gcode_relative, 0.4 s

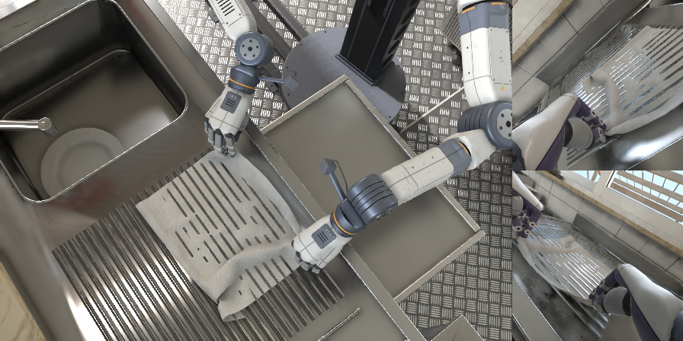R 656 89 919, 30 23 -93, 92 17 34, 0, tips 13 48 124, 22 51 126, 4 53 129, -12 47 122, -28 48 109. L 707 352 906, 6 -1 -100, -98 21 -6, 0, tips 14 -43 123, 22 -50 126, 4 -50 128, -13 -47 121, -28 -49 109. Camera 964 425 2056, -26 -22 -94, -69 73 2

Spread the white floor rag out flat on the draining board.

T2 G91 G1 X0.9 Y0.6 Z9.3 A-0.1 B-0.6 C0.5 S0.3
